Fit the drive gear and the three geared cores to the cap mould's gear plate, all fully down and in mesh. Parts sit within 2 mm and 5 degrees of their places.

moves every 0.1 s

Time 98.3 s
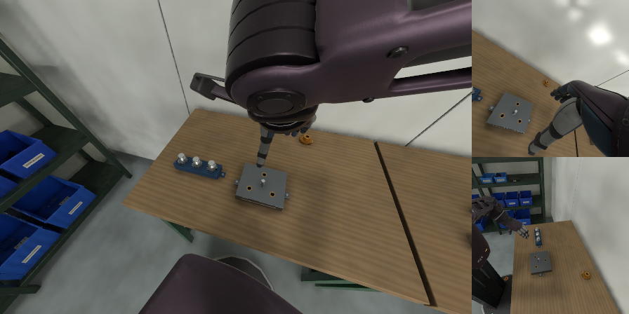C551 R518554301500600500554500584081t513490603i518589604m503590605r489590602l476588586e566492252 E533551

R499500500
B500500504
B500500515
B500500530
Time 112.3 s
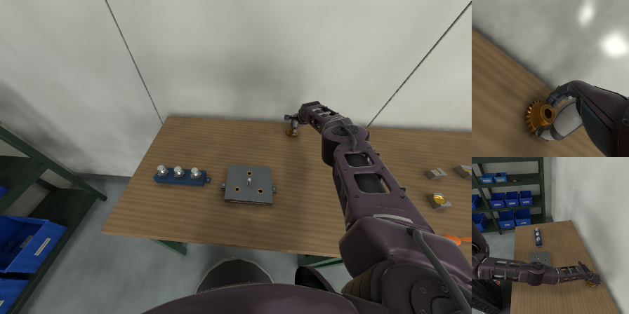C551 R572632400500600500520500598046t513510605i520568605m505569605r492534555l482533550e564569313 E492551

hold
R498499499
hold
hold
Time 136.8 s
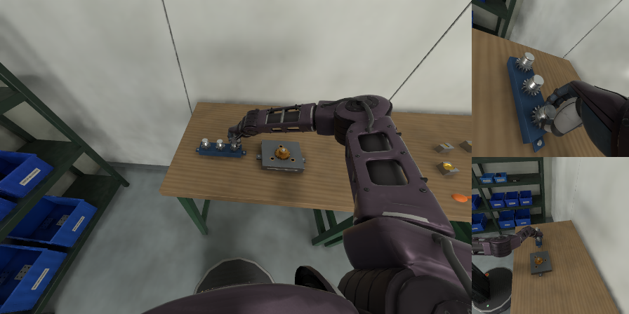C551 R500624367499600501445499583019t513522604i520555605m505553604r492534550l482533545e565552315 E492551

Rr500501498
Rt503524491l500501499
Rt502523492i497488496
Rt502522492m500491496r500501499
R499498499l500501499
R499496499
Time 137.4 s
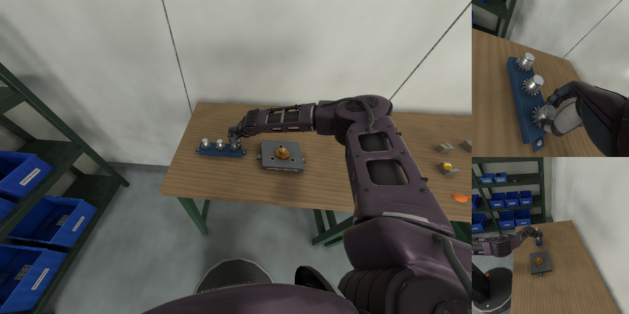C551 R500624367499600501445499583019t513522604i520555605m505554605r492535547l482534543e565552315 E492551

R499494499r500501499
R499493499
R499492499e499491500
R499490499e500492500
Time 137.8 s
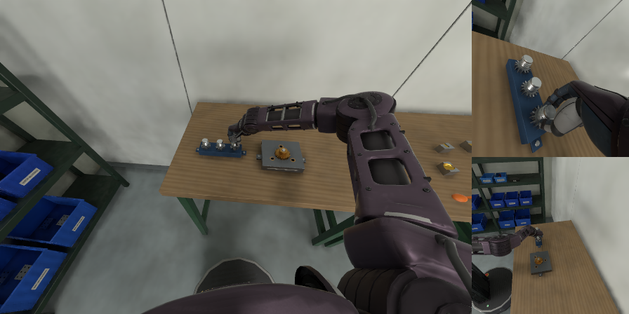C551 R499621367499600501445499583019t513522604i520555605m506554605r492536547l482535543e565551314 E492551

R499488499e500492500
R499487499
R500488499
R499487499
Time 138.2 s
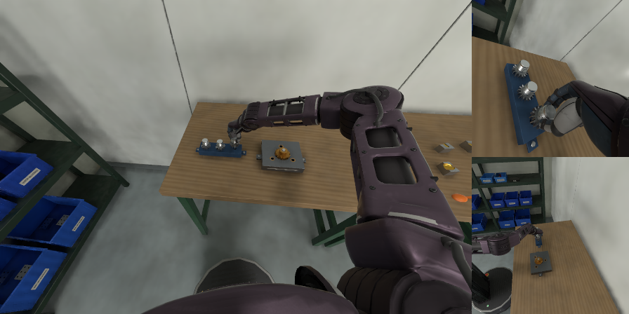C551 R499617367499600501445499583019t513522604i520555605m506554605r492536547l482535543e565548314 E492551

R499488499
R500490499
R503493499500499500500
R507493499
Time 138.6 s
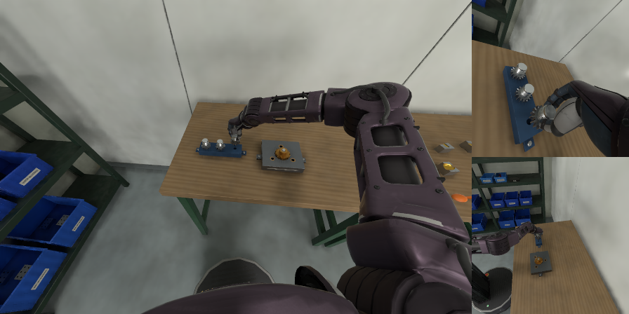C551 R500614367499600501444499583019t513522604i520555605m506554605r492536547l482535543e567546314 E492551

R510491500500499499500
R515490500500498499500
R520491499500498500500
R524494499500497500500t503523492
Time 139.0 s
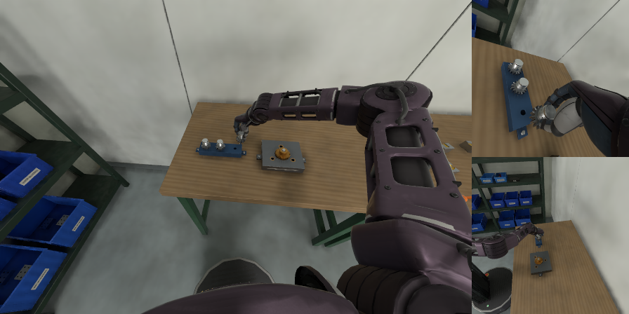C551 R507611368499600501442499582019t513522604i520555605m506554605r492536547l482535543e572544312 E492551

R527496500500497500500
R530497501500497500500e519497490
R532497500500497500500e520499489
R533497500500497500500
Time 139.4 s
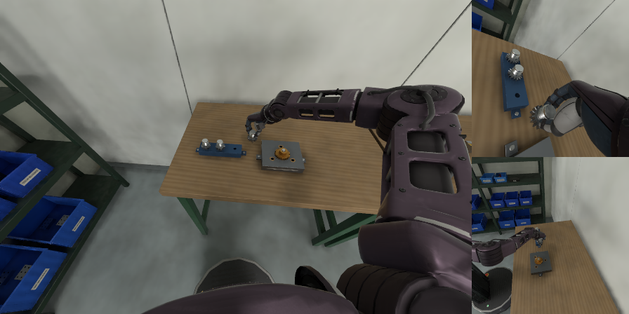C551 R520610368499600501439499579019t513522604i520555605m506553605r492536547l482535543e580544307 E492551

R535498500499497499500
R535499500500497499500
R534500501500496500500
R532502501500496500500
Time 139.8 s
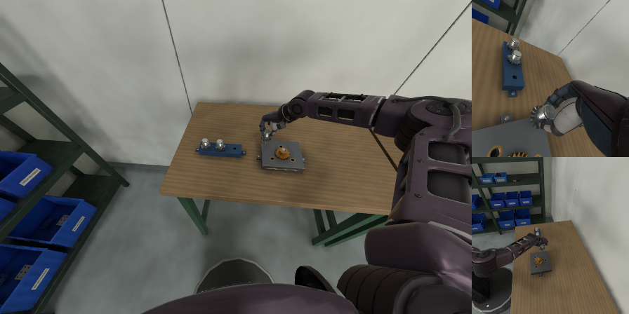C551 R534610369499600500435499576019t513522604i520555605m506553605r492536547l482535543e588546302 E492551

R531502501500497500500
R528503501500498500500
R526503501500498500500
R521504500500498499500
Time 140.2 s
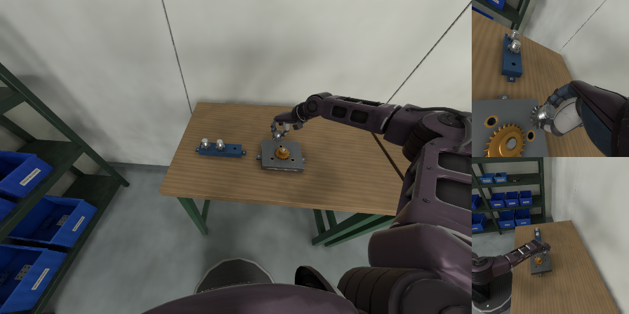C551 R546612370500600500432500574019t514522604i520555605m506553605r492536547l482535543e593550298 E492551

R518504500500498499500e504503496
R513502500
R508500500500499500500
R504499499
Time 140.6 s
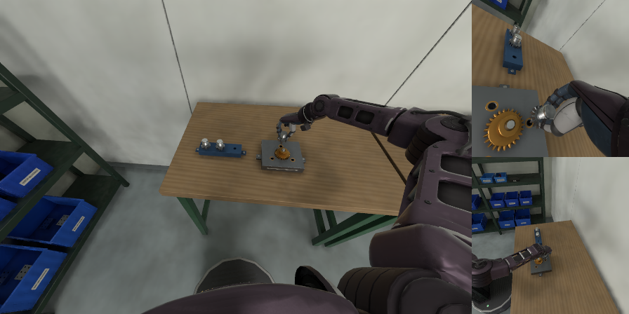C551 R551613371500600500431500572019t514522604i520555605m506553605r492536547l482535543e594551297 E492551

R501499499
hold
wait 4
Rt501523492
R499499499
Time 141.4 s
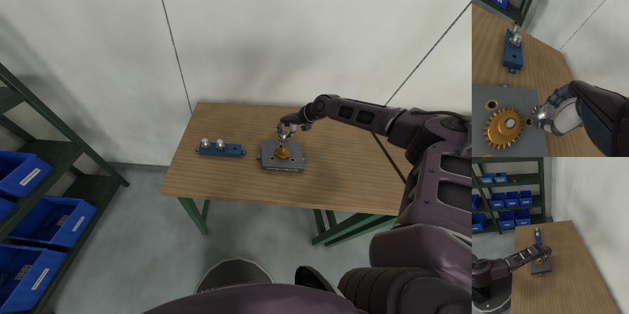C551 R551613371500600500431500572019t513522604i520555605m506553605r492536547l482535543e594551297 E492551

R499500499
R499501498
R499502498
R499503498
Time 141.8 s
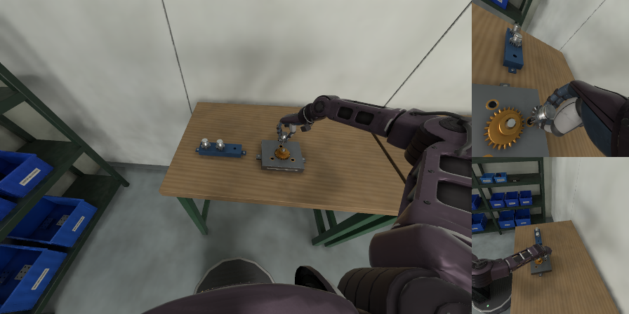C551 R551614370500600500431500572019t513522604i520555605m506554605r492536547l482535543e594552297 E492551

R499503498
R500503498
R500503498
R500502498
